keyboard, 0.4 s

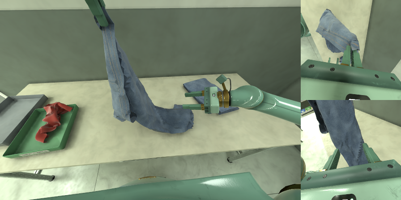R 167 348 303, -85 43 31, 35 0 94, 66. L -120 54 326, 7 91 41, 16 -42 89, 5. Base. Head -6 49. Camera 1446, 0 75 66, 100 0 0

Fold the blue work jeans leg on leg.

R> r36 L> r36 z2
